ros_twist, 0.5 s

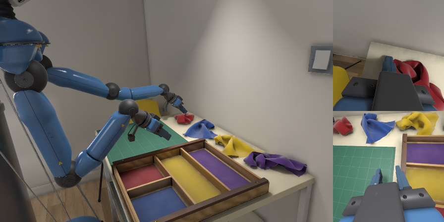R 535 -176 884, 68 17 -71, 25 -97 0, 40. L 861 244 816, 64 1 -76, 2 -100 0, 0. Base. Camera 195 -1021 1286, 37 88 -31, 91 -41 -7

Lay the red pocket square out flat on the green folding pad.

right_twist: {linear: {x: 0.000, y: 0.000, z: 0.000}, angular: {x: 0.00, y: 0.00, z: 0.00}}
right_gripper: {position: 0.040}
left_twist: {linear: {x: -0.009, y: -0.009, z: 0.051}, angular: {x: 0.00, y: 0.00, z: 0.00}}
left_gripper: {position: 0.036}
cmd_vel: {linear: {x: 0.000, y: 0.000}, angular: {z: 0.000}}
